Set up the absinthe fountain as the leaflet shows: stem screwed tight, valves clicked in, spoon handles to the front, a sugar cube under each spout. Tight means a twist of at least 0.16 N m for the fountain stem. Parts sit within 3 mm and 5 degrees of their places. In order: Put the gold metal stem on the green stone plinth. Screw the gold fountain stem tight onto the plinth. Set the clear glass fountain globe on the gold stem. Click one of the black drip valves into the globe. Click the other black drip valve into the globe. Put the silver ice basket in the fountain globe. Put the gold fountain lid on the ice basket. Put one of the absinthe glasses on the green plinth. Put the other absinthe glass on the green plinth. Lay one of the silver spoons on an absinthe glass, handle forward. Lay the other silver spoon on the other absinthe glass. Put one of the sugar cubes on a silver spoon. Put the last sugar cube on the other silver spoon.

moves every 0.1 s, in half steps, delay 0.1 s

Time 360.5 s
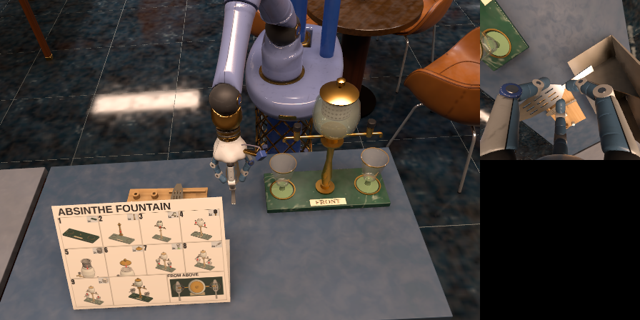C548 R491713423501599484415492448033t500473647i516509644m476515647e507608500

R558480470504500501500e518506485
R558482472504500501500
R559482474504500501500
R560480472504500499500
R559480470504500499500
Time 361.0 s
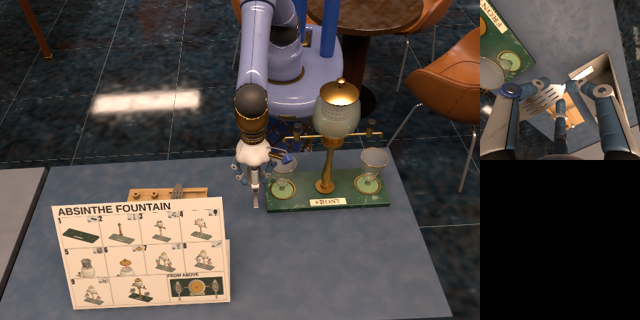C548 R507707416500599489415494448033t500473647i516509644m476515647e514610495

R559482470504500499500
R558484470504500501500
R558484472504500501500
R561482473
R561484475504500499500
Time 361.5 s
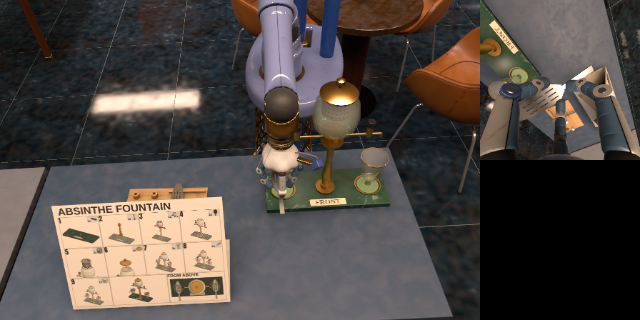C548 R523703408500600493415496448033t500473647i516509644m476515647e521614489

R563486479
R562490484502500499500
R565492491
R566496497
R567498499500500500500
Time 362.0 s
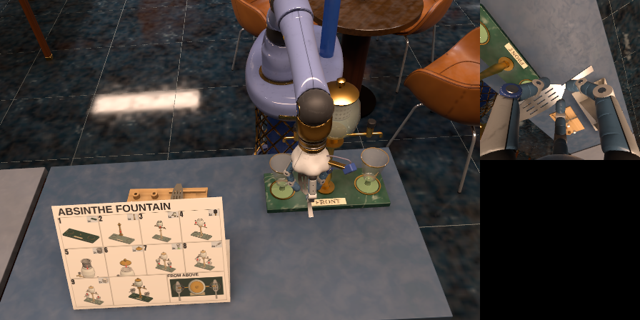C548 R538700404501600495415498448033t500473647i516509644m476515647e527618485

R566500501
R566500503
R565500504
R567502505
R569504504
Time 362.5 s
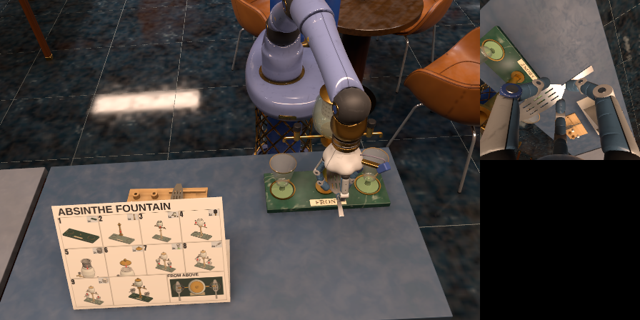C548 R557700404500600495415498448033t500473647i516509644m476515647e537620484

R569504504
R568504503
R566504503
R566506508
R559514514
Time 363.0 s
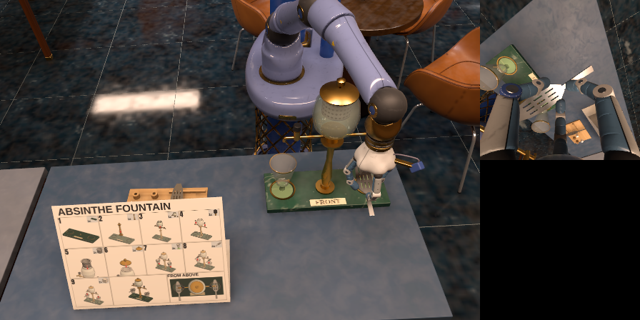C548 R576701405500600495415498448033t500473647i516509644m476515647e547625483

R553518520502498499500
R547526528
R544532536502500499500
R539534540
R533536542504500499500
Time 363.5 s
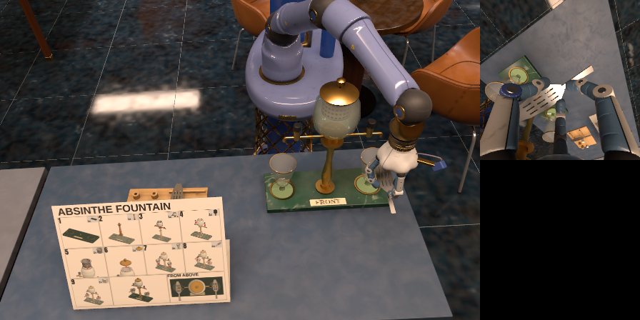C548 R589708412500600496415498448033t500473647i516509644m476515647e552625485

R530534545504500501500
R526532546506500500500e506496506
R515528550508500499500e501494502
R503524554513500500500
R497516554513500500500
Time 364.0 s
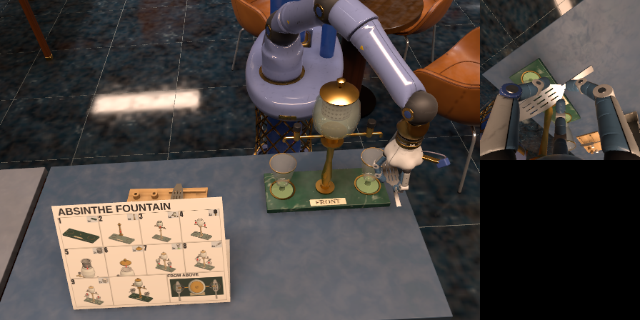C548 R595716423500600501415501447033t500473647i516509644m476515647e554623486

R494512551513500500500m505491498
R491510543513500500500
R492508539511500501500
R492506532509500501500
R492506528509500501500
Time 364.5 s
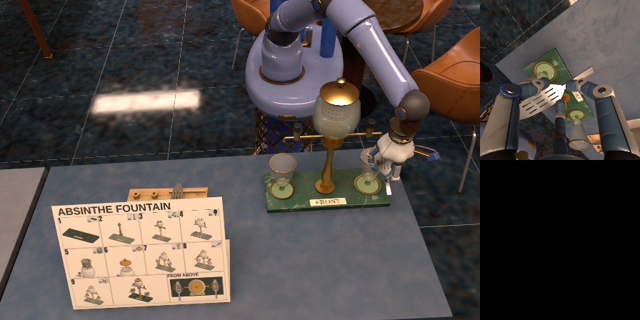C548 R594720436500599511415506448034t500473647i516509644m475514647e553620489

R494506521
R496504514504500499500
hold
R499500503503500501500
hold
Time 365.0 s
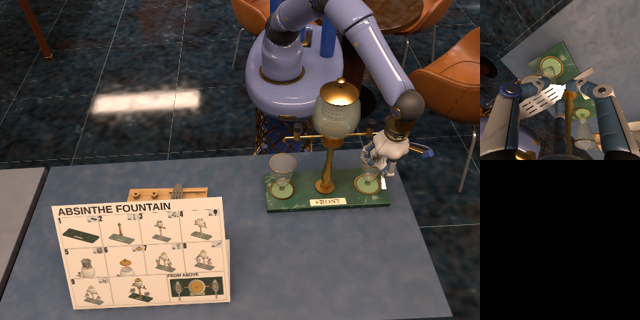C548 R592721441500599515415508448034t500473647i516509644m475514647e552619489

hold
Rm507492497
hold
R501500502
R500502506500498500500
R501504508500496500500
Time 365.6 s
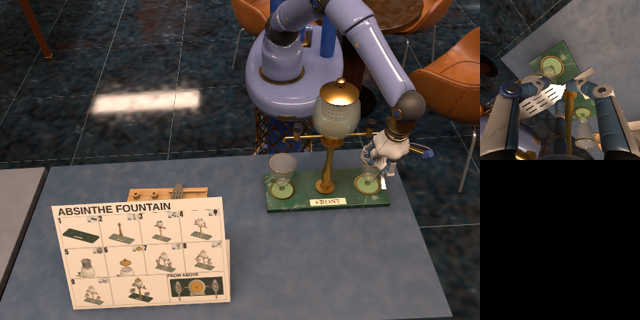C548 R592721442499599516415508448034t500473647i516509644m475514647e552619489

R501506508
R499506509500498500500
R499504509501498502500
R501504510501496502500
R501506508
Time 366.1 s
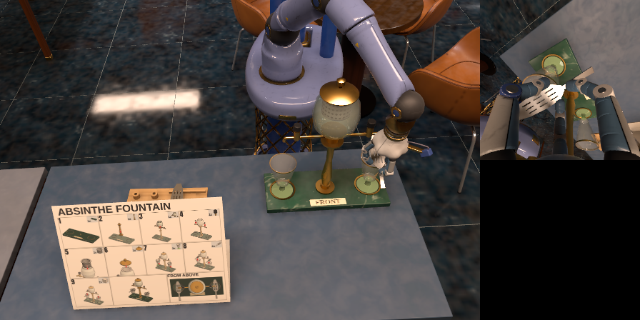C548 R593723444498599516417507445034t500473647i516509644m475514647e553619490

R501506508m508493496
R499504504
R499504504
hold
hold
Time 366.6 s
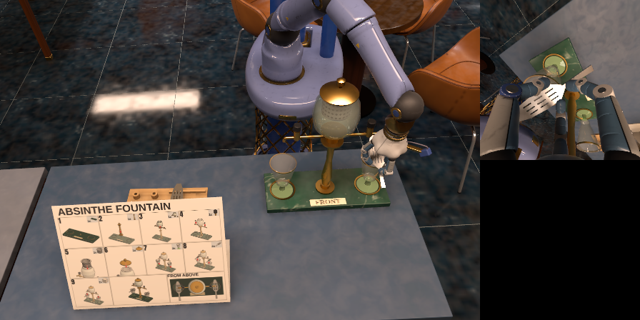C548 R593725445498599516417507445033t500473647i516509644m477515647e553619490

hold
Rm505491497
R500500500500502500500
R498500501500504500500
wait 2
R500500500
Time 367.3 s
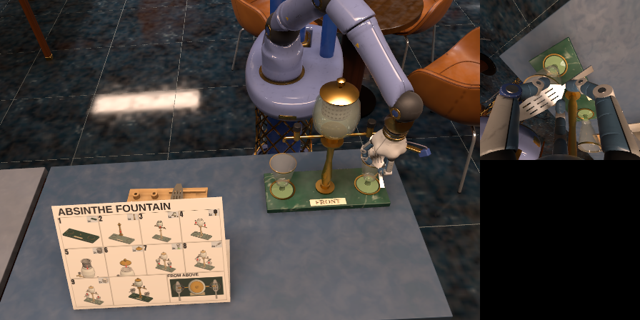C548 R592725445498599516416507446033t500473647i516509644m476515647e553618490

R500502500
hold
hold
R500500500
hold
R500502500
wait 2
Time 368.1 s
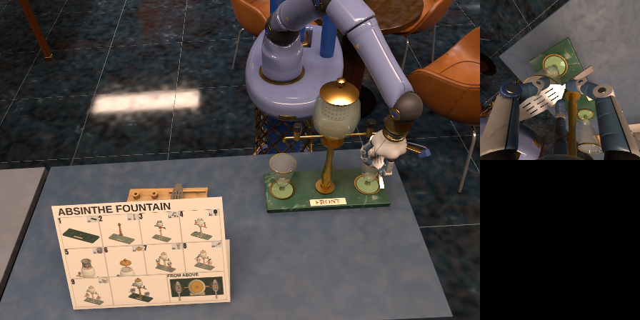C548 R592725445498599516416507446033t500473647i516509644m476515647e553619490

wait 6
Rt500506498i501500500m505492498
Rt500505499i502501501m504493499
Rt500504499i503502501m503494499
Rt500502499i504503502m502496499
hold
hold
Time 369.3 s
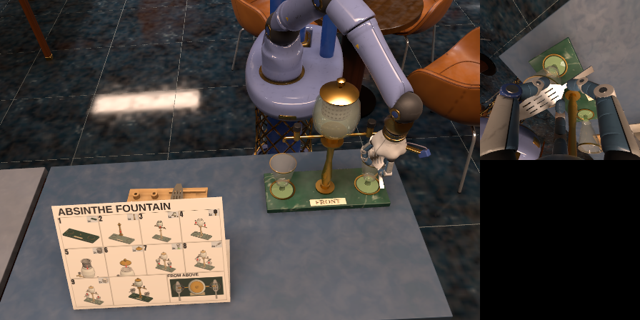C548 R592725445498599516416507446037t500472647i519511645m475515647e553619490

hold
R500498500
Rt500502499m502497499
Rt500501500m501499500
Rt500499500m499500500
Rt500499500i501501500m499501500
Rt500498500i502501500m498501500
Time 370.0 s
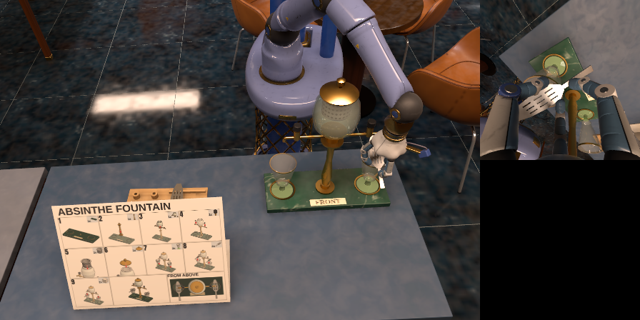C548 R592725445498599516416507446039t500471647i520512646m475515647e553619490

Rt500497500i503502500m497501500
Rt500498500i503502500m498501500
hold
Ri502501500
hold
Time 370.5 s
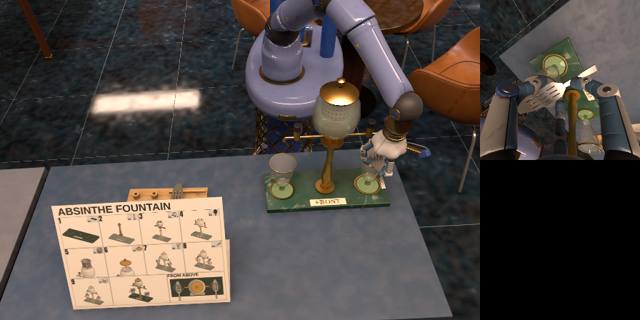C548 R592725445498599516416507446045t500469647i524514646m472516647e553619490

hold
hold
R498498501
R501496502
hold
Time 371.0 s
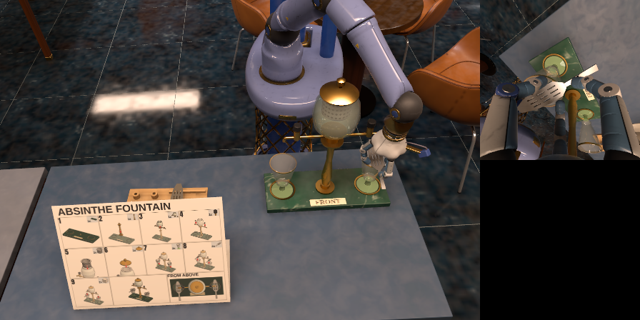C548 R592725445498599516416507446046t500469647i525515646m472516647e553618490

R500496500
R499496498
R500496500
Ri499499501
R499498504
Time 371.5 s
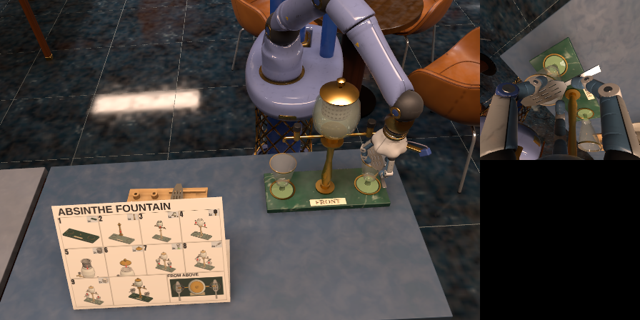C548 R592724445498599516416507446046t500469647i525515646m472516647e553618490

hold
hold
R501500502
hold
R499498503i500500499
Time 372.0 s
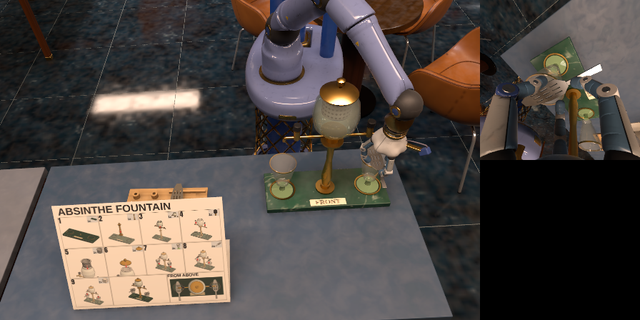C548 R592724446498599516416507446045t500469647i524514647m472516647e552618491

hold
hold
hold
hold
R500496500
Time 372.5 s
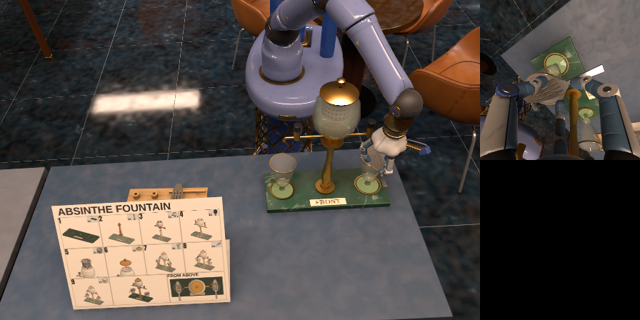C548 R592724446498599516416507446045t500469647i523514646m472516647e552617491

R501494497i500501500
R501492496
R501492489i503502501m501500500
R499494485
R499498485m501499500
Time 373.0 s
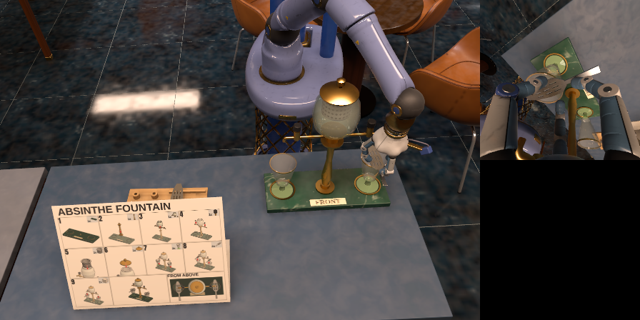C548 R592722444498599516416507446046t500469647i525515646m473516647e552618490

R501498485
R501498485i501500500
R501498485
R499500485
R499498485
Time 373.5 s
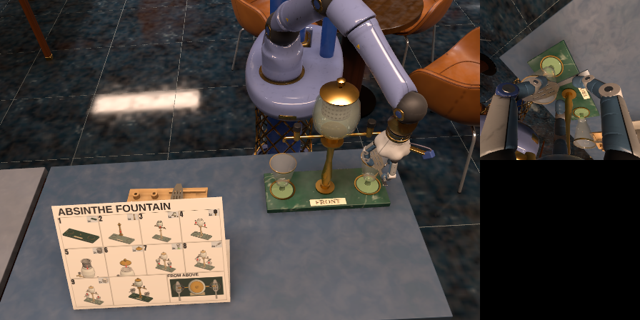C548 R593722440498599516416507446046t500469647i527516647m473516647e553620488

R499498484
R501500483
R501502485
R501500483
R501498483
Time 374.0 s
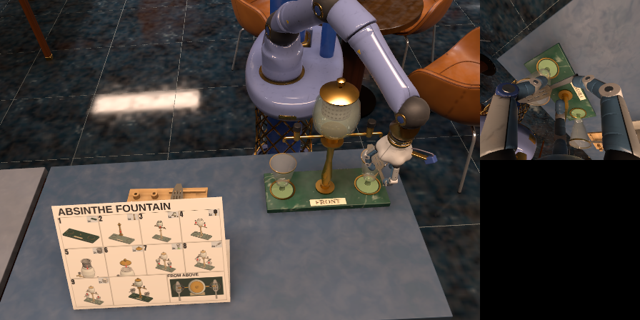C548 R593722436498599517416507446046t500469647i527516647m473516647e553623486

R501498485
R500500487
R500502487
R501508491
R501514496
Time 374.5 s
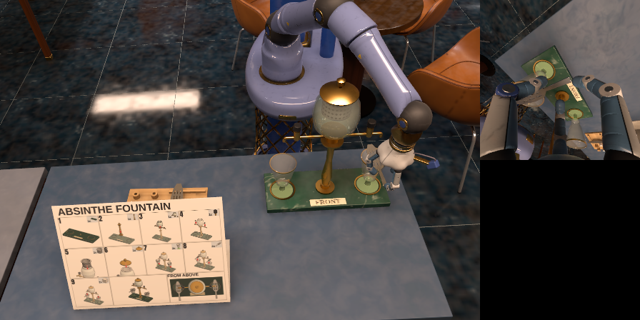C548 R593722432498599516416507446046t500469647i527516647m473516647e554626484

R500514500
R498512501
R499508503
R499506503
hold
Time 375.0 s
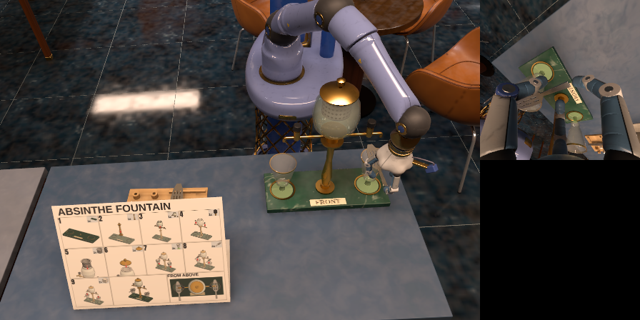C548 R593725432498599516416507446046t500469647i527516647m473516647e554627483

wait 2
R500500500
hold
R499502503
R499502504
R500500506
hold
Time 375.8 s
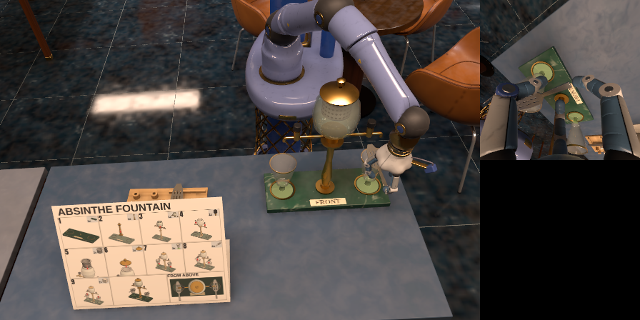C548 R593726433498599516416507446046t500469647i527516647m473516647e554627484

R499500504
R499502504
R499500504
R499498504
hold
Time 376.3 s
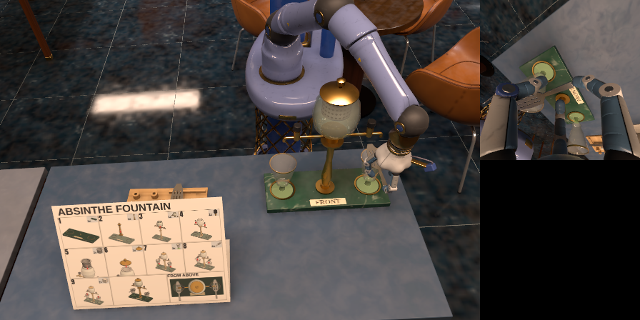C548 R593726434498599516416507446046t500469647i527516647m473516647e554626484

R497500503
hold
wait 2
R501500502
hold
R501500502
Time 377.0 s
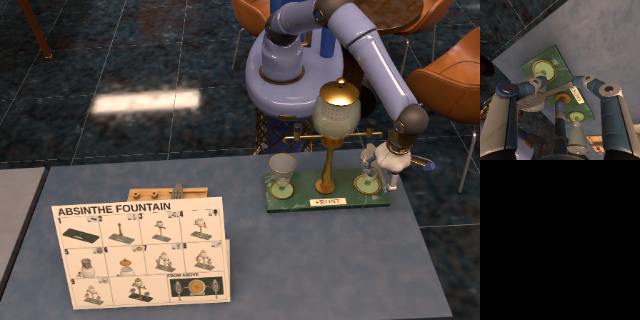C548 R593726435498599516416507446046t500469647i527516647m473516647e554626485

R501500502
hold
R499498503
hold
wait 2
R500494494
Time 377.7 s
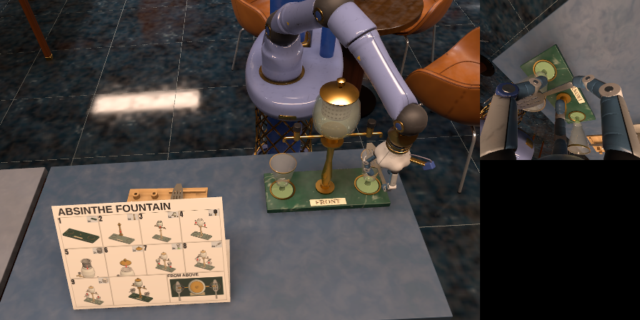C548 R593726435498599516416507446046t500469647i527516647m473516647e554625485

R501488485497500499500
R501480477496500499500
R499470473496500499500
R498458469494502500500
R497450465489502499500t500498500i502501500m498501500
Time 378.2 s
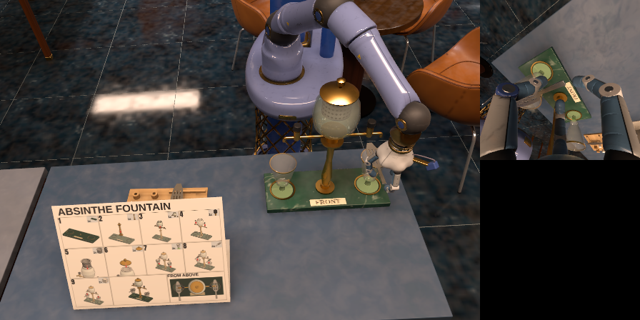C548 R593721430499599513416506446046t500469647i527516647m473516647e554625485

R489442460485502499500t500496500i504502500m496502500
R479434456481502500500
R466434454479502501500i502501500
R458436455478502499500
R456440456478502499500
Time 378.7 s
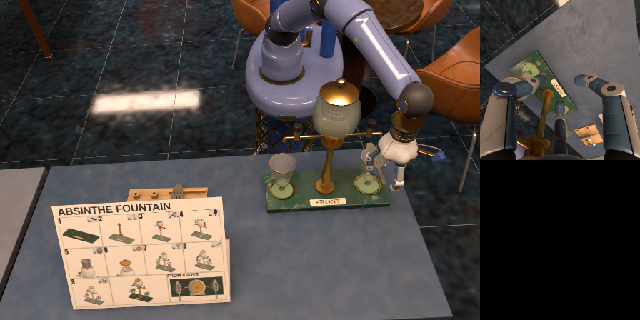C548 R587705418499600498415498448054t500465647i530517647m470518647e550618489

R451442460481502500500
R439458470487502500500
R425476479492502501500
R414490489
R412494496
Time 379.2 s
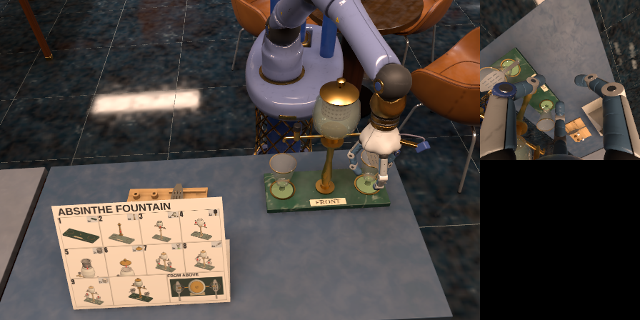C548 R571694409500599485414492450054t500465647i530517647m469518647e541612493

R411496498
R408498497
R408500497
R410502496e456496502
R410504496
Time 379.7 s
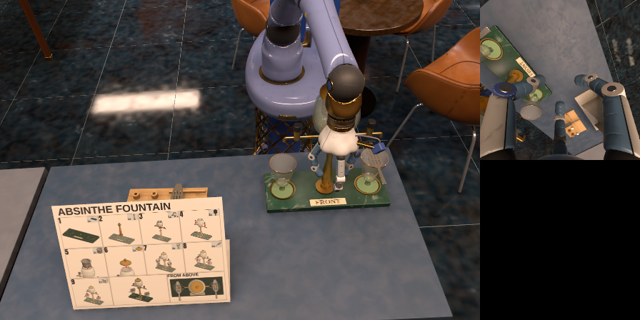C548 R547693409500599485414492450054t500465647i530517647m469518647e531609495

R411506500
R417512511
R418522521
R418528527
R419532529
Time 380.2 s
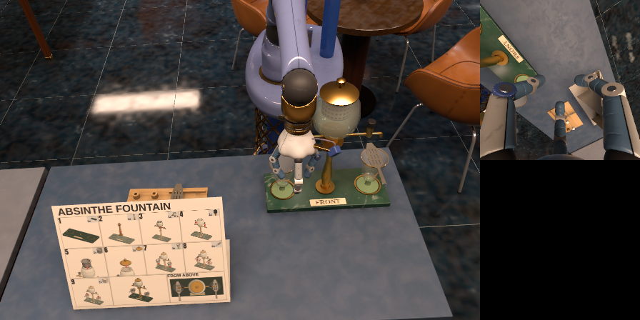C548 R524697411500599485414492450054t500465647i530517647m469518647e521607497

R423534530
R424534532
R424532532
R424532532
R423534530500500500500
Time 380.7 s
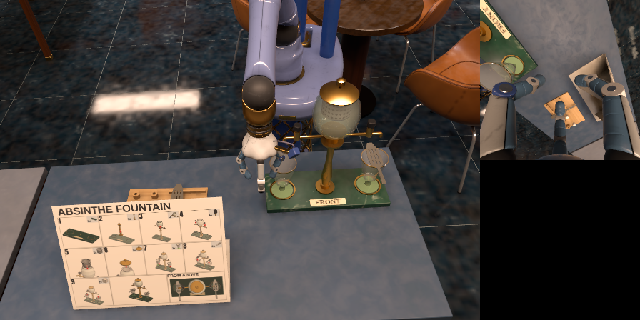C548 R503706419500599485414492450054t500465647i530517647m469518647e513606500

R423538528
R422540524498500501500
R422542524496502499500
R422542524494502500500
R423542523494500500500
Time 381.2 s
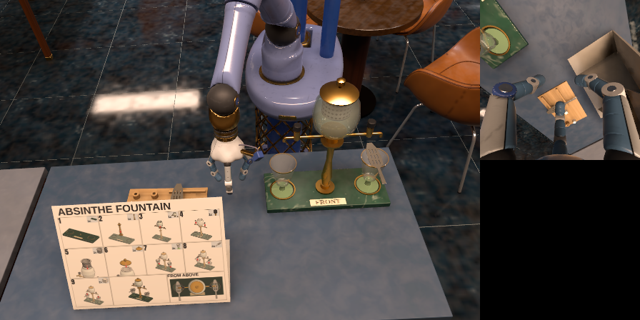C548 R482717426500599483414492450054t500465647i530517647m469518647e502609500

R425542523494500500500
R423544523494500500500
R423542523494502500500
R423542523494502500500e441526511
R428542524494500500500e441528513
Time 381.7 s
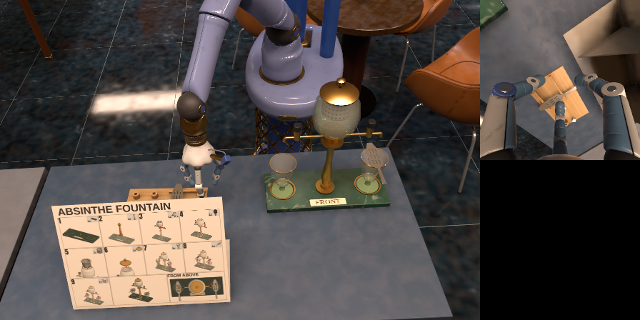C548 R462728432501598478413489451054t500465647i530517647m469518647e488616502

R425544523494500502500e443532513
R430546519494502502500
R434548518494502500500
R451552512
R471556508
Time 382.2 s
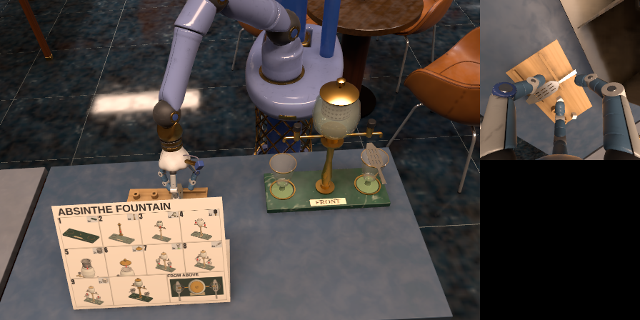C548 R444741437500596473413487453054t500465647i530517647m469518647e474626504

R485552505
R488544502
R492534503
R494524502
R499512503
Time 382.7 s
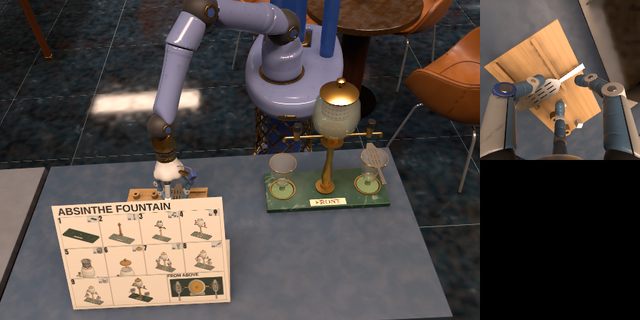C548 R440753438500596473413487452054t500465647i530517647m469518647e469634502

hold
hold
hold
Rt500501500m502499500
R499502498t500503499i498499499m504498499
R499504498t500502500i499499500m502499500
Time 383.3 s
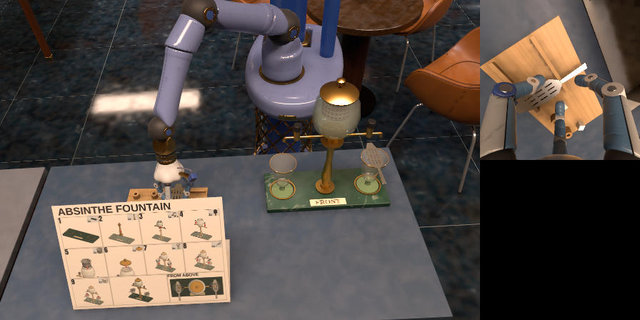C548 R440754438500596473413487453052t500466647i530517646m471517647e469634502

R499508498
R502510499m499500500
R501512497
R501512497
R501510497
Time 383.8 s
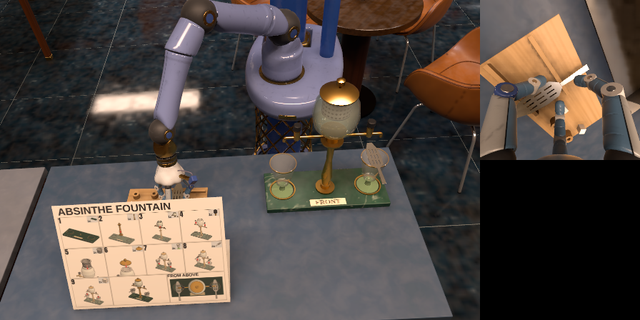C548 R440756438500596473413487453051t500467647i529517647m471516647e469636501

R501508497
R500508500
R500506500
hold
R500500500
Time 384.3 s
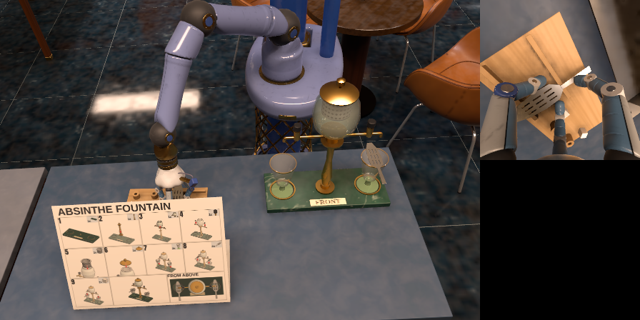C548 R440758438500596473413487453051t500467647i529517647m471516647e468637501

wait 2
R500500500
R500502500t500503500i498499500m503499500
Rt500506500i496498500m505498500
Ri496498500
Rt500506500i496498500m505497500
Rt500501500i496498500m500499500
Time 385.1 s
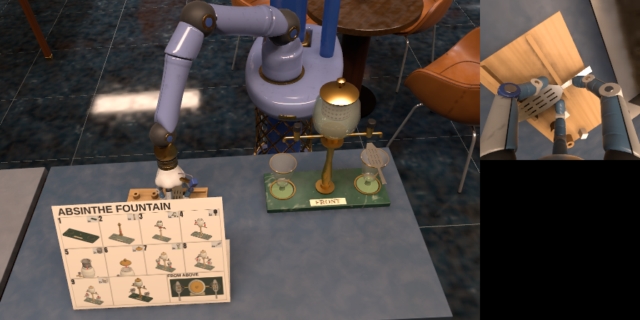C548 R440759438500596473413487453043t500472647i526515647m475515647e468638501

Rt500502499i499500500m502498499
Rt500505498i496498498m506496497
Rt500507498i494497498m509494497
Ri495497498m508494497
Rt500506498
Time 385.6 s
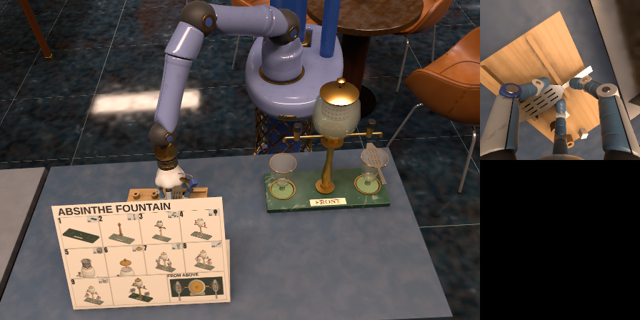C548 R440759438500596473413487453036t500473647i520512645m477516646e468638501

Rm505493498
hold
hold
hold
R500496500
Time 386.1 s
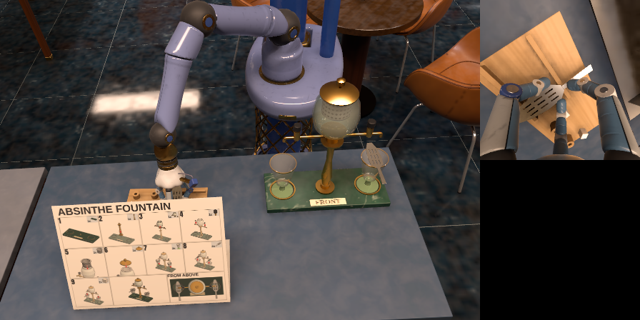C548 R440759438500596473413487453035t500474647i518511644m477516647e468638501

R500494500m505492497
R503494501
R503492501
R503488501
R502486499
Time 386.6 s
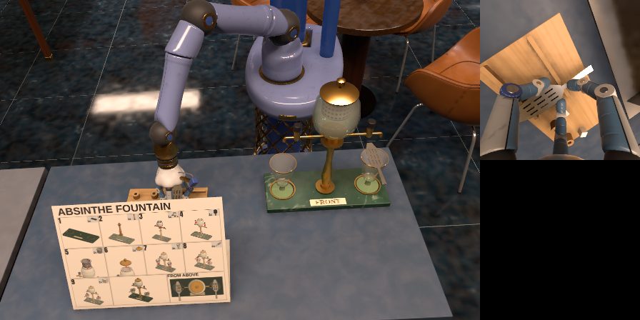C548 R440758438500596473413487453034t500473647i518511644m477516646e469637501

R500486500
R500486500
R500488500m504491498
R502490499
R500492500
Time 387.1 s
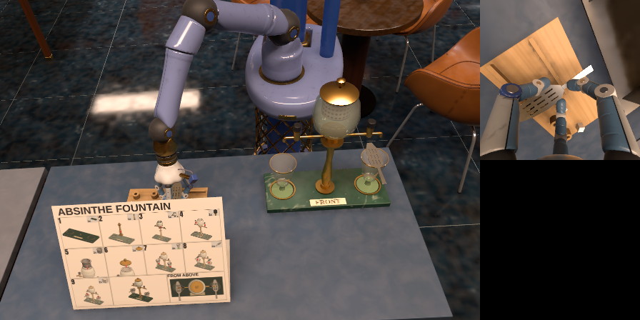C548 R440754438500596473413487453035t500473647i518511644m476515647e470634502

hold
hold
R500498500
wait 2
R503492501
R504484501
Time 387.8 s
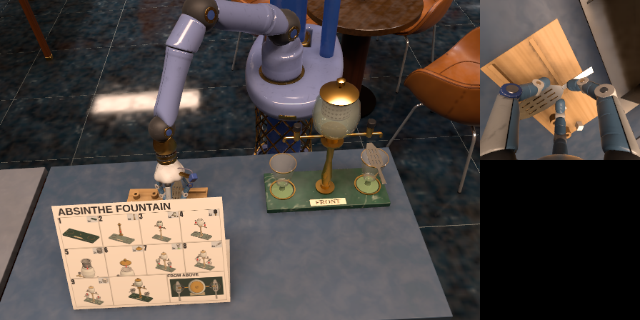C548 R440753438500596473413487453035t500473647i518511644m476515647e470633502

R506476500
R506470500
R508462499m507493497
R512456498
R525454494503498501500
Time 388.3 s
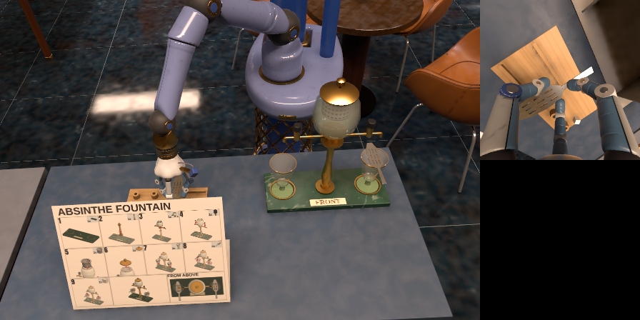C548 R442745438500596472413486453035t500473647i518511644m476515647e474627504

R541458490506498500500
R554462486508500499500
R560464484511500501500
R561468482511498501500
R561468480511498501500
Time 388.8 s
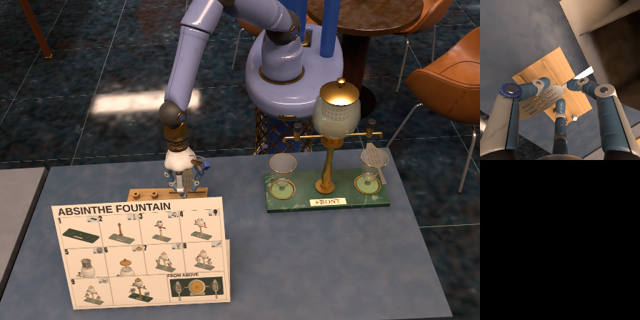C548 R455735434500598479414489451035t500473647i518511644m476515647e486618500

R559470480510498499500
R557470481510500499500
R559470480511500501500
R559470480511498501500
R560472484511498501500
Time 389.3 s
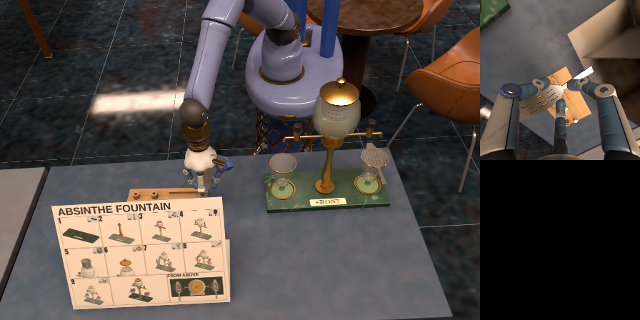C548 R470727430499599488414493449035t500473647i518511644m476515647e498615496

R562472484511498501500
R563472487511498501500
R561476494513498500500
R563486506515498499500
R566492514517498501500
